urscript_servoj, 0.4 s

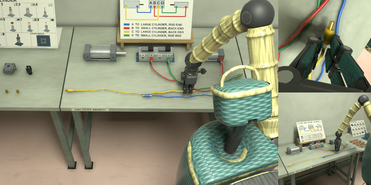R joints 146 0 12 124 -17 -24 132, 601 -128 44, 0 0 -100, -96 29 0, 15. Torso joints 587. Base. Camera -388 500 1476, 58 -20 -79, -32 -95 1
servoj([2.5551, 0.0069, 0.2106, 2.1556, -0.2989, -0.4265, 2.3099])
rq_move(222)
set_torso([0.587])
set_base([0.000, 0.000, 0.0000])

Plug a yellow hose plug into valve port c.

servoj([2.5487, 0.1048, 0.3370, 2.0231, -0.4694, -0.6314, 2.0102])
rq_move(255)
